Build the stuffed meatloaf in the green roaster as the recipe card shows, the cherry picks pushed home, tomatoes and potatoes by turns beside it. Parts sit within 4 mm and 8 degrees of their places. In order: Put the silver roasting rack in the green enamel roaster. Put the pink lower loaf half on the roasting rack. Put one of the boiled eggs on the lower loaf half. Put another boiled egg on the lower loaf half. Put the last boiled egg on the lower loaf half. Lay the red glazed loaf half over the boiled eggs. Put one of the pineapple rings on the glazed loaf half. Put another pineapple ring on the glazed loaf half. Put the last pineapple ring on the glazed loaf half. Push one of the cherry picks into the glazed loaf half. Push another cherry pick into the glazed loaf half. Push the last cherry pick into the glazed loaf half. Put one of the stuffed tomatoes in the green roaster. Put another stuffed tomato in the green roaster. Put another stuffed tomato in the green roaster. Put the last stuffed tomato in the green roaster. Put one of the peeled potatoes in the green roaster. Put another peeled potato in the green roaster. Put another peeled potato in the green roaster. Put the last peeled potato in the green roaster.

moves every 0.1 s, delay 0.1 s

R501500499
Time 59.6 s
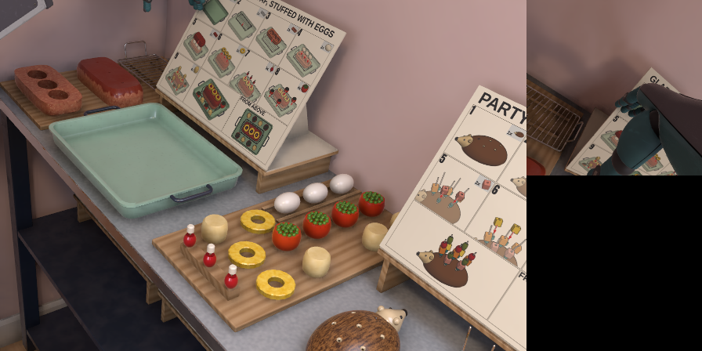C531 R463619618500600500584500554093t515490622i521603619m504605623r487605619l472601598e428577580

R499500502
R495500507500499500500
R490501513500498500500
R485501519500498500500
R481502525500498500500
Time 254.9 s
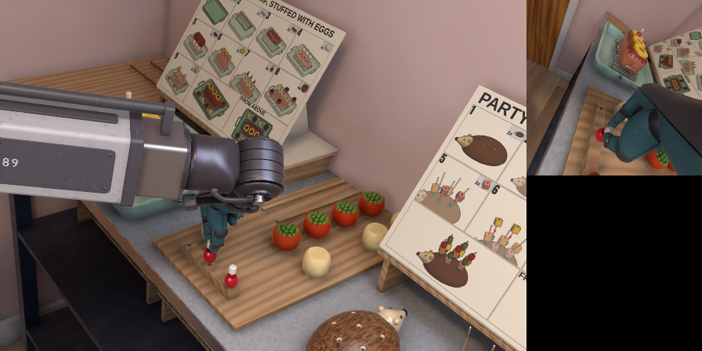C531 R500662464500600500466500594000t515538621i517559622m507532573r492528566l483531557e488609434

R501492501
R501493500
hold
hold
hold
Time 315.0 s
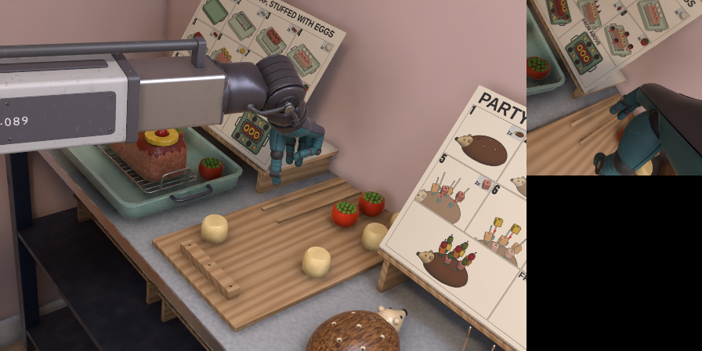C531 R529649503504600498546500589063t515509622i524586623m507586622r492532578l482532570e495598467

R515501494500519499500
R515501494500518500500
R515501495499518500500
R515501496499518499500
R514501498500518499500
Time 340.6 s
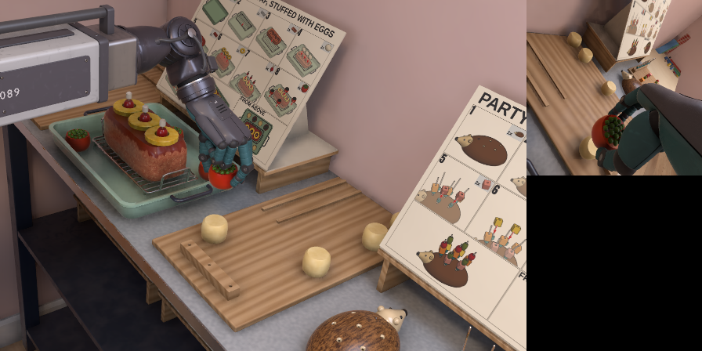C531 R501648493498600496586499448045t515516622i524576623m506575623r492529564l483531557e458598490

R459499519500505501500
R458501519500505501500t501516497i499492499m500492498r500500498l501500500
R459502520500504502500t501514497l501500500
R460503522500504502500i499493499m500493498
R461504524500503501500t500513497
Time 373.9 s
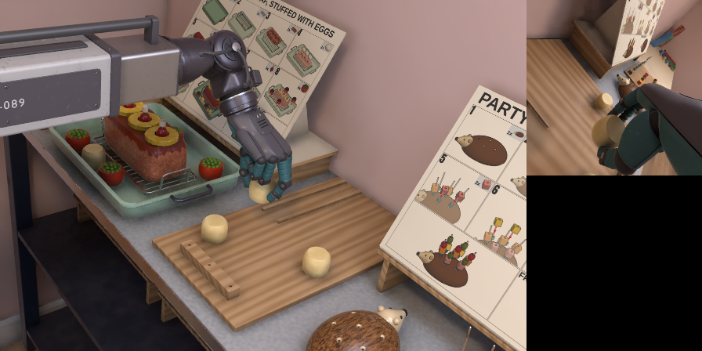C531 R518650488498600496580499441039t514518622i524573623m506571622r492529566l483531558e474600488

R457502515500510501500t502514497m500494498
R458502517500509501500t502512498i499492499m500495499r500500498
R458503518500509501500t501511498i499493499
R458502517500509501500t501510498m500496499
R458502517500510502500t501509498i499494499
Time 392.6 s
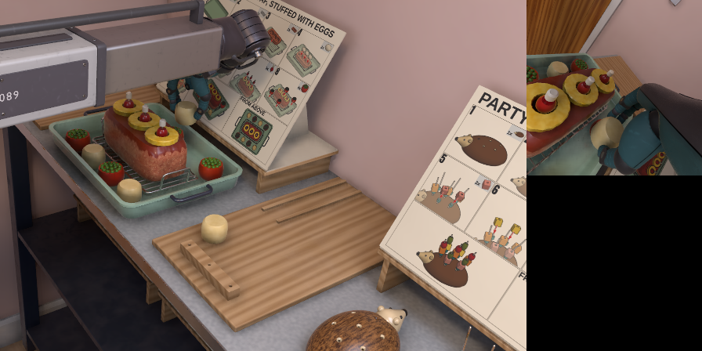C531 R478652560498600508416494554039t514519622i524573623m507573623r492528564l483531556e489603523

R477500535500492500500
R478501533501493500500
R480503532501495500500
R483507529501496500500
R486512525500497501500
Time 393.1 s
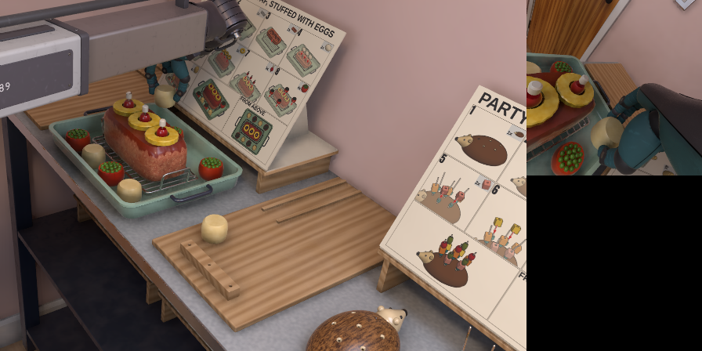C531 R465653578497600508410494543039t514519622i524573623m507573623r492528564l483531556e480603544

R490517518
R494521511501499500500
R498522504
R500520501
R500517499
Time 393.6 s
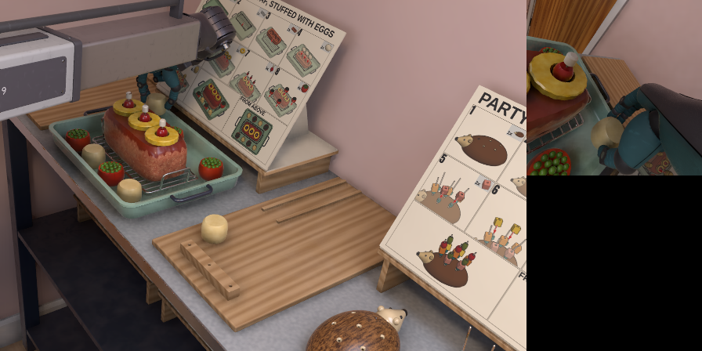C531 R460663585496600508409493540039t514519622i524573623m507573623r492528564l483531556e476612552

R500513499
R500509499
R501507500t502514497
R501504500
hold
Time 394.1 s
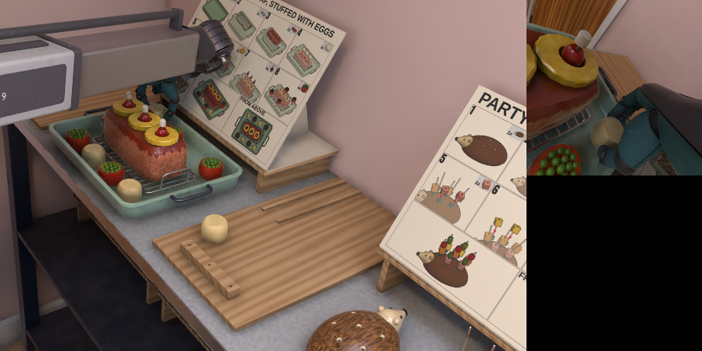C531 R460669585496600508409493540039t515519622i524573623m507573623r492528564l483531556e476618552

hold
hold
hold
R501499499
R501499498
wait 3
R500502500
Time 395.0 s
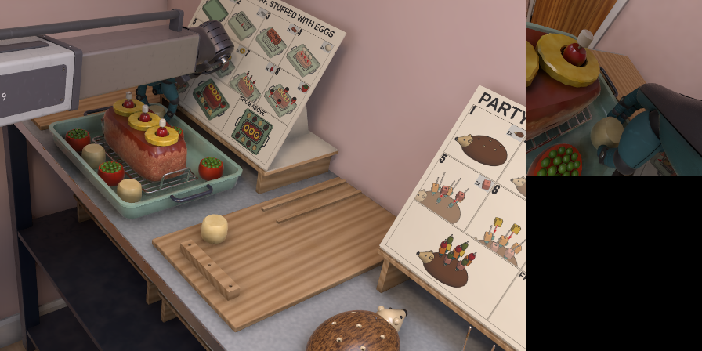C531 R460669585496600508409493540039t515519622i524573623m507573623r492528564l483531556e476618552

R500505500
R500506500
R501505500
R501505500
R501504499
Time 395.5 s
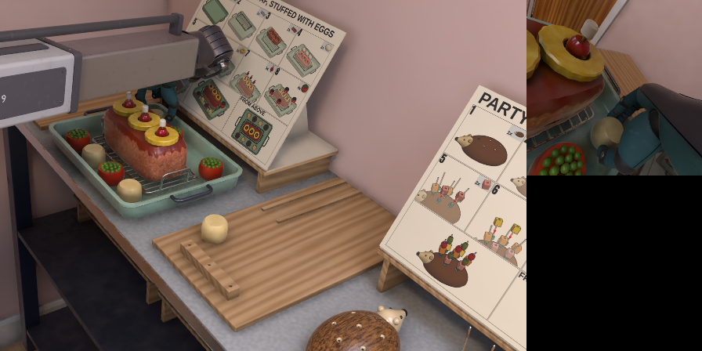C531 R460672585496600508409493540039t515519622i524573623m507573623r492528564l483531556e476620552

R501503499
hold
hold
R500500499
hold
hold
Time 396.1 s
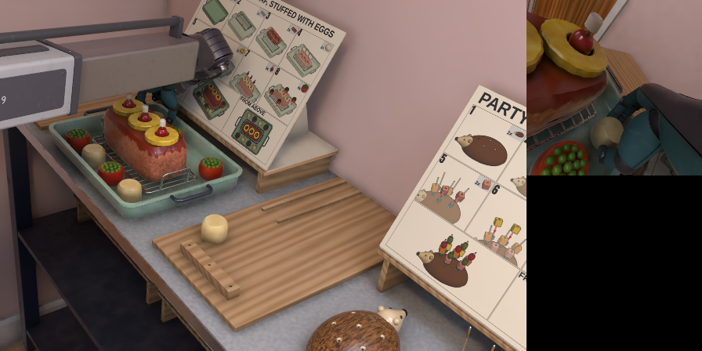C531 R460674585496600508409493540039t515519622i524573623m507573623r492528564l483531556e476622552

R501500500t501511498i499495499m500494498
Rt500504500i500498500m500498500r500500499
Rt500499500i500501500m500501500r500500501
Rr499500500
Rt500499500i500501500m500501500r500500499
Ri500501500m500501500r500500499
Rt500497500i500503500m500503500
Rt500496500i500504500m500504500
Rt500497500m500504500r500500502l500500502
Rt500499500i500502500m500503500r499501505l500499505
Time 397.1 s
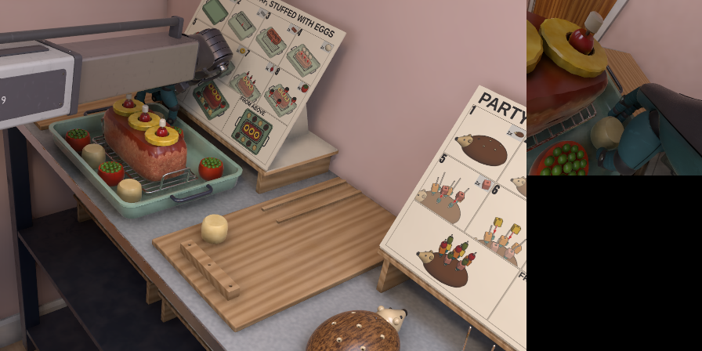C531 R460674585496600508409493540048t515515622i524577623m507577623r492528564l483531556e476622552

Rt500501500l499500507
Ri500501500r499503506l499501509
Rr500502505l500501507
Rr500502504l500501504
Rr500501503l500501502
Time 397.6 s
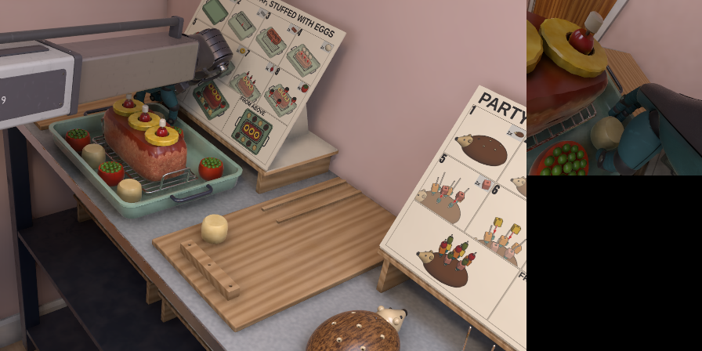C531 R460674585496600508409493540050t515514622i524580623m507580623r491531573l482531566e476622552

Rr500500502l500501502
R501497499l500501502
R502495499r500500501
R502492499r500500501l500500501
R502490499
R502487499l501500502
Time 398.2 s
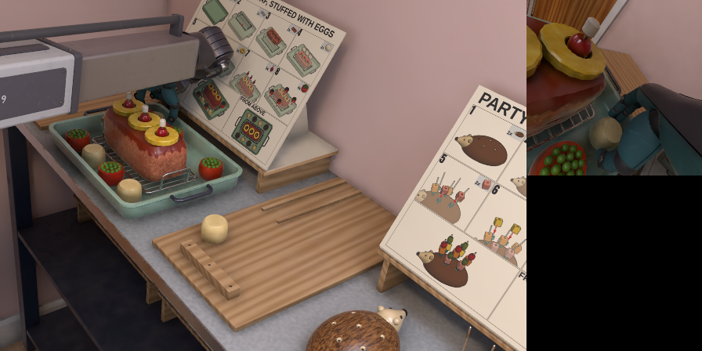C531 R460672585496600508409493540050t515515622i524580623m507580623r491532577l482533569e476620552

R501485499
R500483499
R500481499
R500481499
R500483499
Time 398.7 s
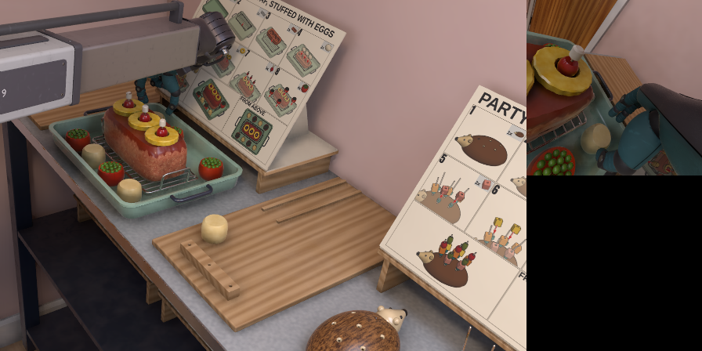C531 R460665585496600508409493540050t515515622i524580623m507580623r492532578l482532570e476613552

R501490499
hold
R501499500
hold
R501498498t500499500i500502500m500502500
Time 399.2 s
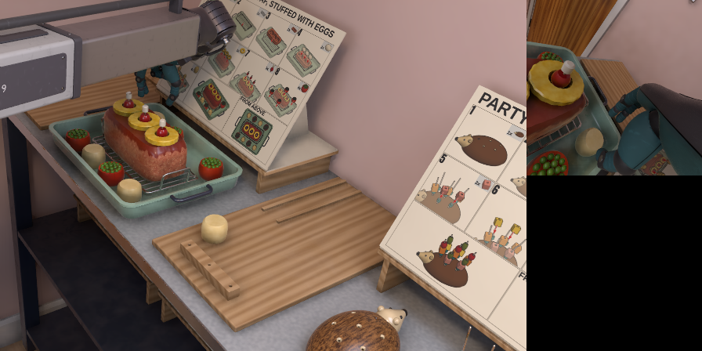C531 R460659585496600508409493540050t515515622i524580623m507580623r492532578l482532570e476609552

R505494492500501500500t500496500i500504500m500504500
R510489485500502500500
R515486477500502500500
R518485471500503500500
R522487464500504501500
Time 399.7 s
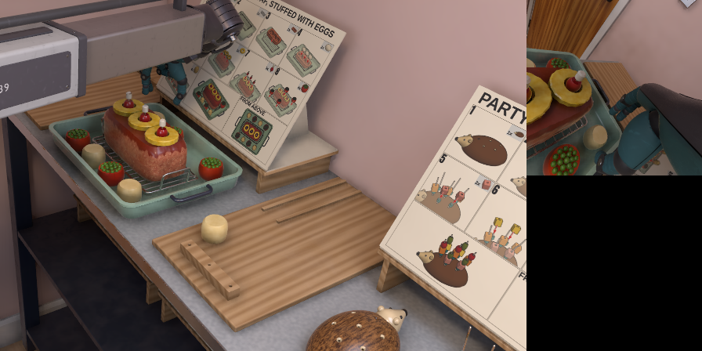C531 R465654578496600508410493543058t515511622i524583623m507584623r492532578l482532570e479605546

R526490458499505501500
R528494456499506500500
R528497456500506500500
R529499455500506500500
R529499455499506500500
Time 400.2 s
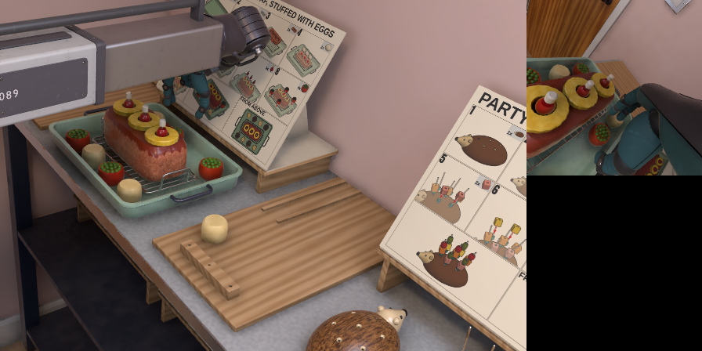C531 R479650556496600509415492552058t515511622i524583623m507584623r492532578l482532570e489602525

R528499455499506500500
R525499454499506500500
R522499452499506500500
R519500451500505500500
R514502450500505500500
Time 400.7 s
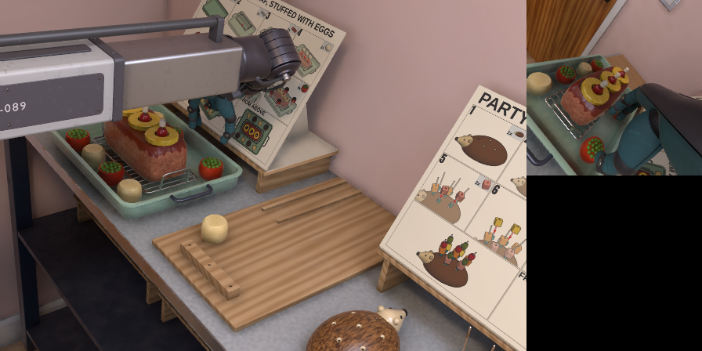C531 R494650532497600509421492561058t515511622i524583623m507584623r492532578l482532570e499601501

R509504449499505500500
R506504451499504500500
R504505455499504500500
R503506458499504499500
R502506459499504500500
